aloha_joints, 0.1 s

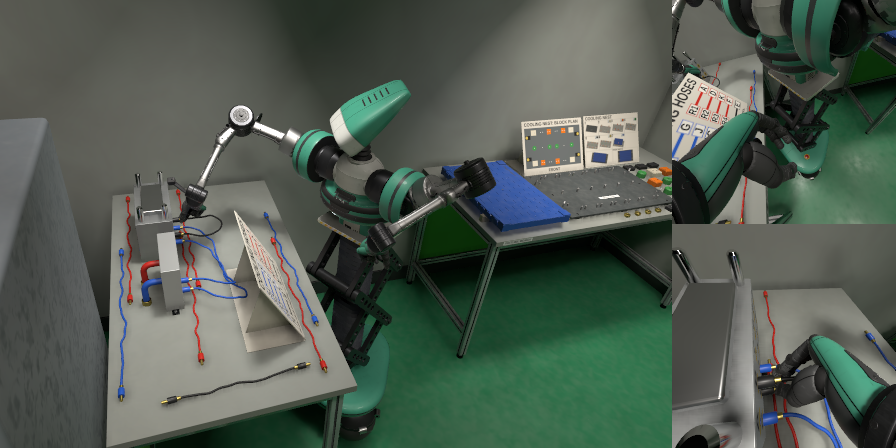R joints -44 122 18 98 -98 85 10, 414 -527 979, 34 -34 -88, -85 -51 -13, 2, tips 11 34 124, 25 50 126, 6 51 126, -10 42 56, -22 42 51. L joints -2 132 0 117 -20 88 94, 251 291 1143, -35 20 -92, 32 94 9, 29, tips 15 -25 124, 24 -69 125, 7 -68 125, -10 -40 66, -21 -39 60. Torso joints 321. Base. Camera 1307 918 2093, -65 -51 -56, -65 76 8
[-0.035, 2.298, 0.001, 2.050, -0.351, 1.536, 1.646, 0.30, 0.015, -0.025, 0.124, 0.024, -0.069, 0.125, 0.007, -0.068, 0.125, -0.010, -0.040, 0.066, -0.021, -0.039, 0.060, -0.771, 2.134, 0.312, 1.715, -1.704, 1.481, 0.176, 0.02, 0.011, 0.034, 0.124, 0.025, 0.050, 0.126, 0.006, 0.051, 0.126, -0.010, 0.042, 0.056, -0.022, 0.042, 0.051, 0.321, 0.000, 0.000, 0.000]

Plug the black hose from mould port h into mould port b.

[-0.049, 2.301, 0.010, 2.042, -0.349, 1.536, 1.645, 0.30, 0.015, -0.025, 0.124, 0.024, -0.069, 0.125, 0.007, -0.069, 0.125, -0.010, -0.040, 0.066, -0.021, -0.040, 0.059, -0.779, 2.138, 0.318, 1.690, -1.706, 1.469, 0.158, 0.00, 0.017, 0.048, 0.120, 0.022, 0.041, 0.123, 0.005, 0.042, 0.122, -0.010, 0.042, 0.056, -0.022, 0.041, 0.051, 0.321, 0.000, 0.000, 0.000]
